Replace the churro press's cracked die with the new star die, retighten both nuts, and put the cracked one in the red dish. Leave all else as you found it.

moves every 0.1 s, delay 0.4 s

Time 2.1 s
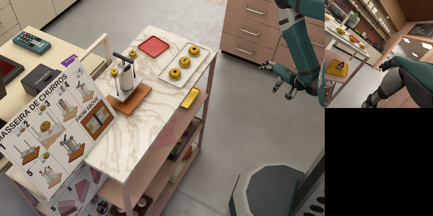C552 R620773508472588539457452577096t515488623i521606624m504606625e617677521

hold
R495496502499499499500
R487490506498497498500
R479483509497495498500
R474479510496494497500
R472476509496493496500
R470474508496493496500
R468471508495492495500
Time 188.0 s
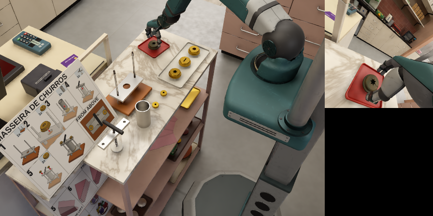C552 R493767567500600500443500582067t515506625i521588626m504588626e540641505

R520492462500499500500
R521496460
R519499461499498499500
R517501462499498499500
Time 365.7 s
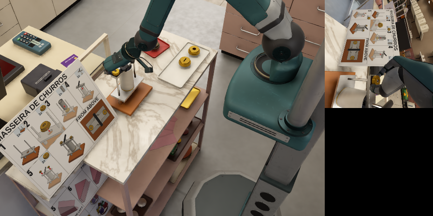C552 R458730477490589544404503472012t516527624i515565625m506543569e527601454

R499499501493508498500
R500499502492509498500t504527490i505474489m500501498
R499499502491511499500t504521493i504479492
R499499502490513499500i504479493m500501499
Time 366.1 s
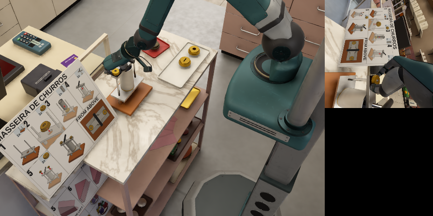C552 R458730477493591541403503476011t515528624i515564625m506543565e527601454

R500499502490514499500t504516496i502485496m500501499
R500499503489515500500t505519494i502483494m500501500
R500499503489515500500t506522493i503480492
R500499503489516501500t506525491i504477491
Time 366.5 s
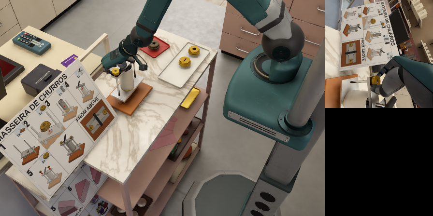C552 R458730477499595532401503488011t514527624i515564625m506544563e527601455

R501499503489517502500t507528490i504475490
R501499503489517502500t507529489i503474489
R501499503490517502500t508529489
R501499503490516503500
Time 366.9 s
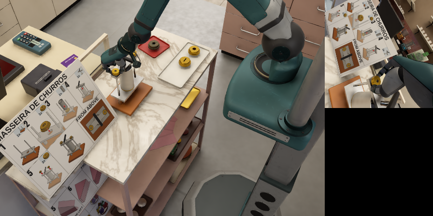C552 R458730477505599516400503508012t513527624i516564625m506545562e528601456

R501500501491516504500t509529489i499473488
R501500500491515504500
R501500500492514504500
R502500502493512504500t512529489i505475490
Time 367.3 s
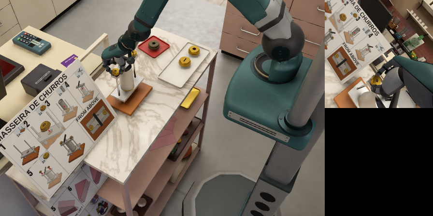C552 R458730477504600500405504531011t513528624i522563625m506545563e528601457

R502500502493511504500
R502500502494510504500
R500500500496508503500t513528489i500472487
hold
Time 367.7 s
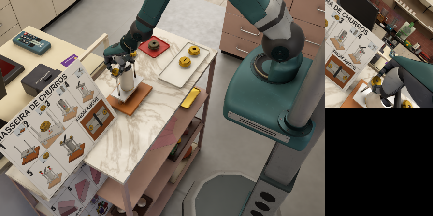C552 R458730477497599487413503550011t510528624i515564625m506545563e528601458

R499499499
Rt516529489i503474490
hold
R502500502500501500500t511519495i502484495
